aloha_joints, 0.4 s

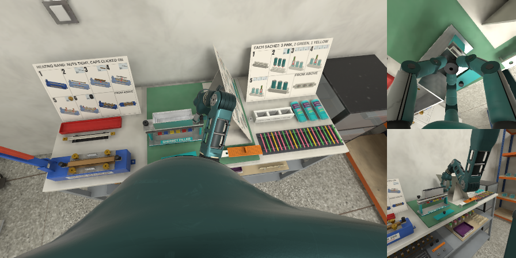R joints 23 15 109 31 -85 154, 504 -90 160, 10 14 -98, -96 -24 -13, 20, tips 0 -18 152, 16 9 152, -16 9 152. Torso joints 748. Base. Head -7 62. Camera 95 -7 823, 47 -6 -88, -12 -99 0
[0.399, 0.263, 1.897, 0.539, -1.492, 2.680, 0.13, 0.000, -0.018, 0.152, 0.016, 0.009, 0.152, -0.016, 0.009, 0.152, 0.748, 0.000, 0.000, 0.000, -0.121, 1.082]

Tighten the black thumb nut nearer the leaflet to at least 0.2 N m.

[0.402, 0.264, 1.900, 0.540, -1.494, 2.684, 0.22, 0.000, -0.026, 0.152, 0.022, 0.013, 0.152, -0.022, 0.013, 0.152, 0.748, 0.000, 0.000, 0.000, -0.121, 1.082]
